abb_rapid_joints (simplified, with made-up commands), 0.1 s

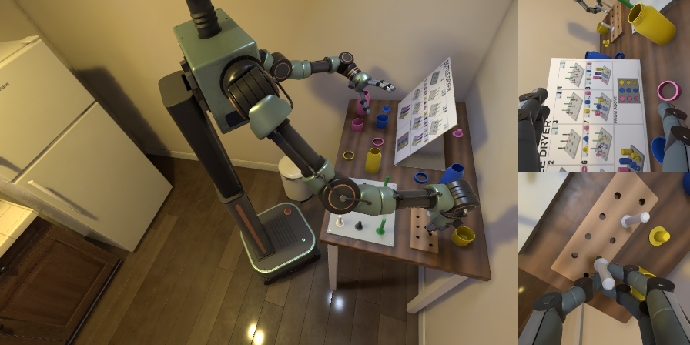R joints 16 40 57 45 -73 -21, 483 -564 102, 15 5 -99, 99 -2 15, 0, tips 0 -9 144, 12 12 147, -12 2 144. L joints 40 -7 37 62 -71 -79, 640 -38 215, 16 -89 -44, -35 36 -86, 126, tips 0 75 145, 12 -74 147, -12 -74 147. Torso joints 941. Base. Camera -36 -755 994, 7 63 -77, 90 -37 -23
T_ROB_R: MoveAbsJ [15.6,40.4,57.0,45.1,-72.7,-21.1], v10, fine, tool0;
T_ROB_R: g_MoveTo 0.0;
T_ROB_R: Set_thumb [0.0,-8.8,144.4];
T_ROB_R: Set_index [11.5,12.1,146.8];
T_ROB_R: Set_middle [-11.5,2.5,143.8];
T_ROB_L: MoveAbsJ [40.4,-6.5,36.8,61.7,-70.5,-79.1], v10, fine, tool0;
T_ROB_L: g_MoveTo 126.1;
T_ROB_L: Set_thumb [0.0,75.1,145.4];
T_ROB_L: Set_index [11.5,-74.0,146.6];
T_ROB_L: Set_middle [-11.5,-74.1,146.5];
Set_torso [940.8];
Set_base [0.0,0.0,0.0];

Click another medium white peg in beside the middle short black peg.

T_ROB_R: MoveAbsJ [10.7,43.7,67.0,48.2,-76.3,-15.4], v400, fine, tool0;
T_ROB_R: Set_thumb [0.0,-1.3,141.4];
T_ROB_R: Set_index [11.5,0.1,141.8];
T_ROB_R: Set_middle [-11.5,1.1,143.1];
T_ROB_L: MoveAbsJ [40.3,-6.5,36.9,61.7,-70.5,-79.1], v10, fine, tool0;
